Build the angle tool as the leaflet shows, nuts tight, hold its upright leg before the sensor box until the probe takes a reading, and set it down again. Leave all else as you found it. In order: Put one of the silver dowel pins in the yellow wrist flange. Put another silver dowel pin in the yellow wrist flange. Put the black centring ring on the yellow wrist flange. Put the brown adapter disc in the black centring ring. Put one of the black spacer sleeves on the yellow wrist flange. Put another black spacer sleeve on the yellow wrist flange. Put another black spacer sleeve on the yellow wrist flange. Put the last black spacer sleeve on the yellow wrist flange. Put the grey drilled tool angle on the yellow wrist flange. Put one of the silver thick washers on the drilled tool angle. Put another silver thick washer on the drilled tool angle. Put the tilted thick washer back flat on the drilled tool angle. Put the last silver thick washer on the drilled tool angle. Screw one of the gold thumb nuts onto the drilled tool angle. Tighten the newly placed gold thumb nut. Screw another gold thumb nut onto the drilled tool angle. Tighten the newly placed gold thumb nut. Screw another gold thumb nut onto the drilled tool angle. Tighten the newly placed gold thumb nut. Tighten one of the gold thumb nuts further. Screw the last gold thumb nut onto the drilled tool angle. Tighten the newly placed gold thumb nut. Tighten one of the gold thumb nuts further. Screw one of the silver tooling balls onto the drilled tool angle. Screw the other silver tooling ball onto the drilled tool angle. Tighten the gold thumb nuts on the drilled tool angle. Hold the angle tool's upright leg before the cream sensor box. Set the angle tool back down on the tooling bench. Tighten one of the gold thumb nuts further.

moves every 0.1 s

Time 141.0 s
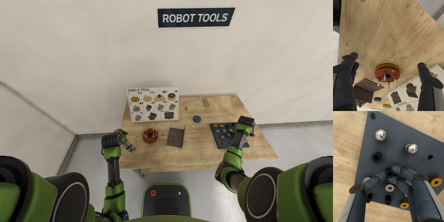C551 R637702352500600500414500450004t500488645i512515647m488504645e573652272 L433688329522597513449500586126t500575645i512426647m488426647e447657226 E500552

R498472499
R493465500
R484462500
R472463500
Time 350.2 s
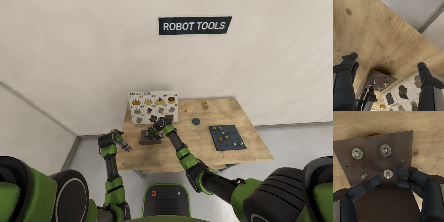C551 R474706345493600500600507505028t500477630i512522631m488522630e539653271 L422698334522597513449500586126t500575645i512426647m488426647e448658232 E500552

R501491500500501498500
R502482501500501496500
R502474502500501494500
R502473501500501494500
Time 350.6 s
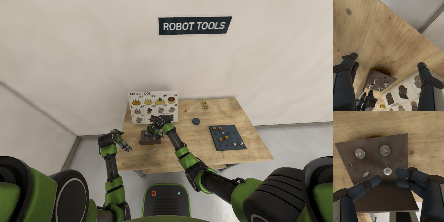C551 R474701345497600500600503504028t500477630i512522631m488522630e538653272 L422698334522597513449500586126t500575645i512426647m488426647e448658232 E500552

R501480500
R501488500
hold
hold
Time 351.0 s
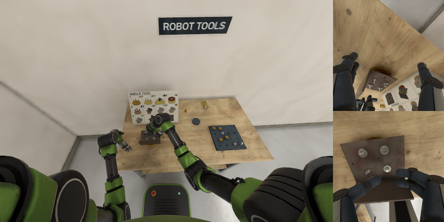C551 R475697346500600500600500504028t500477630i512522631m488522630e537652273 L422698334522597513449500586126t500575645i512426647m488426647e448658232 E500552

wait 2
Rt500498502i500502502m500502503
Rt500486511i500513510m500513511
Rt500468517i500532517m500532517
Rt500457513i500540513m500539513
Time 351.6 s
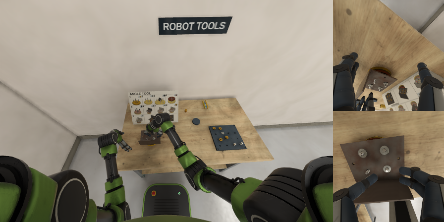C551 R475697346500600500600500504056t500462641i512536642m488536642e537652273 L422698334522597513449500586126t500575645i512426647m488426647e448658232 E500552

Rt500464505i500534506m500534506
Ri500519500
Rt500491498i500512498m500512498
hold
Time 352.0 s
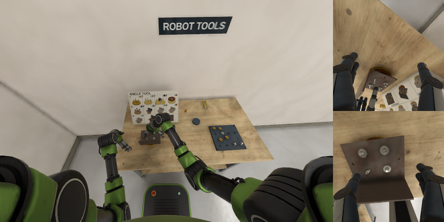C551 R475697346500600500600500504126t500427646i512570647m488570648e537652273 L422698334522597513449500586126t500575645i512426647m488426647e448658232 E500552

hold
R507499500501501499500t500508500i500491500m500492500
R514499501t500513500i500488500m500488500
R526499504500502500500t500512500i500489500m500488500
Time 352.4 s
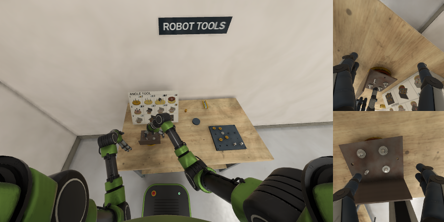C551 R475697346500600500600500503121t500430646i512568647m488568647e537652272 L422698334522597513449500586126t500575645i512426647m488426647e448658232 E500552

R537499506500503500500t500511500i500489500m500489500
R551499510500504500500t500512500i500489500m500489500
R561499512500505500500t500512500i500489500m500489500
R569500512500505500500t500511500i500489500m500489500
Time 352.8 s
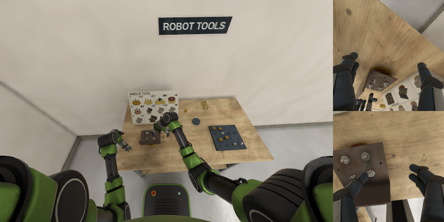C551 R490697349500600500600500499087t500447646i512552647m488552647e542654271 L422698334522597514449500586126t500575645i512426647m488426647e448658232 E500552

R573501509500504500500t500511500i500489500m500489500
R576502505t500511500i500489500m500489500
R577502504500502499500t500512500i500489500m500488500
R576503503500502499500t500512500i500488500m500488500
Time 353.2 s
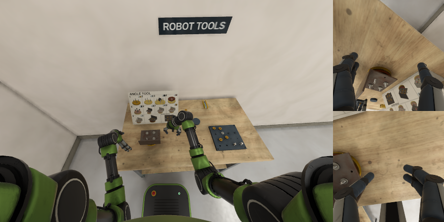C551 R513698352500600500600500496061t500461646i512539647m488539647e549655267 L422698334522597514449500586126t500575645i512426647m488426647e448658232 E500552

R574503503500502499500t500512500i500488500m500488500
R572503503500502499500t500512500i500488500m500488500
R571501505500502500500t500503499i500498499m500498499
R571500506500502499500t500510497i500492498m500492498
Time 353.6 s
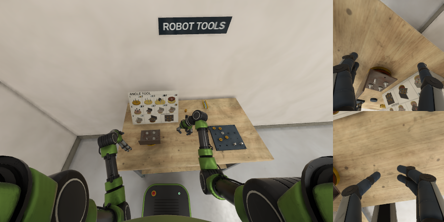C551 R536699353500600500600500494036t500474646i512527647m488526647e554656266 L422698334522597514449500586126t500575645i512426647m488426647e448658232 E500552

R572500507500502499500t500501500i500498500m500498500
R573501505500502499500t500508498i500493499m500493499
R573502505t500500501i500499501m500499501
R574502504500502500500t500504499i500497499m500497499
